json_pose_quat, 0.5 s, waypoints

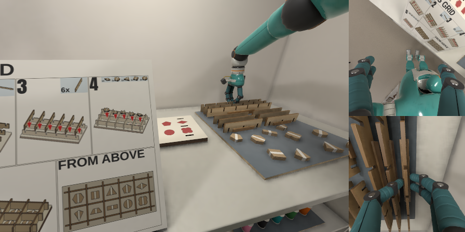R 388 -746 55, -3 -6 -100, 86 -51 0, 12, tips 0 -15 145, 12 14 147, -12 14 147. L 338 154 454, 0 0 -100, 0 -100 0, 126, tips 0 75 145, 12 -74 147, -12 -74 147. Base. Head -46 25. Camera 172 -66 267, 63 -65 -42, -72 -70 0
{"right": {"position": [0.388, -0.746, 0.055], "rotation": [0.019, 0.868, 0.495, -0.030], "gripper": 0.012, "thumb": [0.000, -0.015, 0.145], "index": [0.012, 0.014, 0.147], "middle": [-0.012, 0.014, 0.147]}, "left": {"position": [0.338, 0.154, 0.454], "rotation": [0.000, -1.000, 0.000, 0.000], "gripper": 0.126, "thumb": [0.000, 0.075, 0.145], "index": [0.012, -0.074, 0.147], "middle": [-0.012, -0.074, 0.147]}, "base": [0.000, 0.000, 0.000], "head": [-0.798, 0.438]}

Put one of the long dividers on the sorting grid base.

{"right": {"position": [0.389, -0.746, 0.056], "rotation": [0.020, 0.868, 0.495, -0.030], "gripper": 0.000, "thumb": [0.000, -0.007, 0.144], "index": [0.012, 0.006, 0.145], "middle": [-0.012, 0.006, 0.145]}, "left": {"position": [0.339, 0.154, 0.454], "rotation": [0.002, -1.000, 0.000, 0.000]}, "head": [-0.797, 0.437]}
